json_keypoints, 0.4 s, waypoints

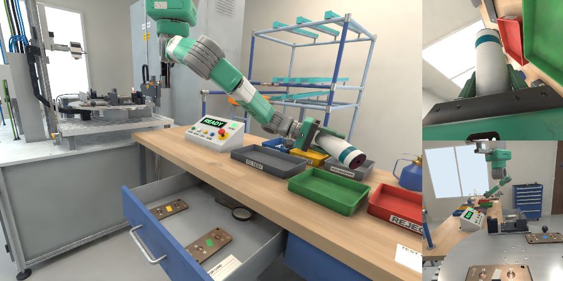R -282 -630 343, -44 -87 -21, 27 9 -96, 60. Camera -968 -269 528, 96 8 -28, 10 -99 5
{"arm": {"points": [-229.5, -525.2, 368.6, -292.8, -633.8, 381.6, -271.4, -626.3, 305.3]}}

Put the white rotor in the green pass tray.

{"arm": {"points": [-231.4, -532.1, 312.6, -291.1, -640.6, 296.2, -260.7, -625.9, 235.5]}}
